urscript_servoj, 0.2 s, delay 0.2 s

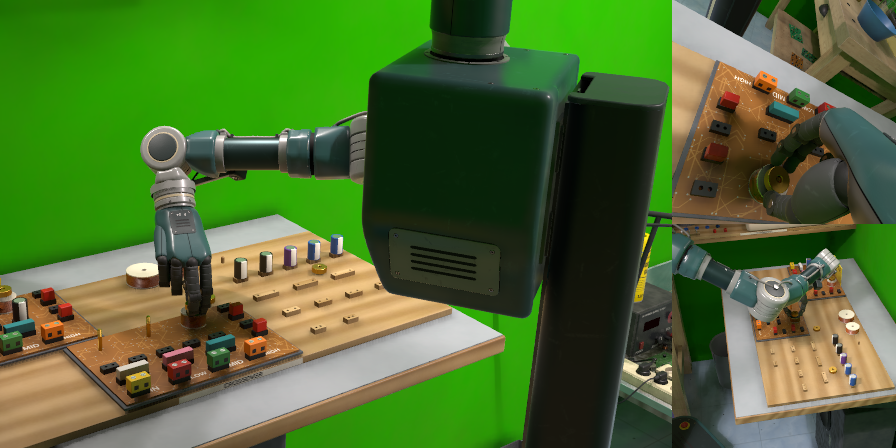R joints 47 46 -50 72 95 -101 -111, 482 -262 59, 0 0 -100, -64 77 0, 24, tips 15 27 125, 23 66 126, 6 66 126, -10 41 66, -22 39 60. Torso joints 786. Base. Camera -150 931 705, 31 -88 -36, -94 -35 4
servoj([0.8124, 0.8113, -0.8749, 1.2589, 1.6636, -1.7571, -1.9410])
rq_move(191)
set_thumb([0.015, 0.027, 0.125])
set_index([0.023, 0.066, 0.126])
set_middle([0.006, 0.066, 0.126])
set_ring([-0.010, 0.041, 0.066])
set_little([-0.022, 0.039, 0.060])
set_torso([0.786])
set_base([0.000, 0.000, 0.0000])

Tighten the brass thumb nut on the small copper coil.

servoj([0.8100, 0.8363, -0.8870, 1.2751, 1.7001, -1.7073, -1.8952])
rq_move(241)
set_thumb([0.015, 0.033, 0.123])
set_index([0.023, 0.059, 0.125])
set_middle([0.006, 0.061, 0.124])
set_little([-0.021, 0.039, 0.060])
set_base([0.000, 0.000, 0.0003])
